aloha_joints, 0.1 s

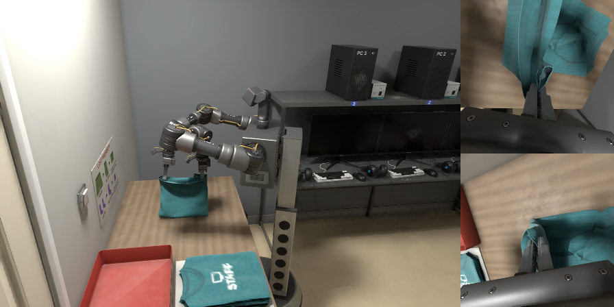R joints 106 -11 -107 67 -59 18 -26, 569 134 225, 10 29 -95, 36 -90 -24, 6. L joints 109 18 -97 138 -68 1 52, 369 68 226, 8 -22 -97, 34 -91 23, 3. Torso joints 751. Base. Camera -93 1556 1025, 18 -90 -39, -98 -21 2
[1.900, 0.313, -1.687, 2.401, -1.180, 0.016, 0.901, 0.03, 1.843, -0.197, -1.860, 1.168, -1.034, 0.321, -0.450, 0.05, 0.751, 0.000, 0.000, 0.000]

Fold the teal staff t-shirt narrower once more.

[1.886, 0.244, -1.685, 2.318, -1.183, 0.014, 0.886, 0.00, 1.838, -0.127, -1.865, 1.219, -1.029, 0.311, -0.474, 0.06, 0.750, 0.000, 0.000, 0.000]
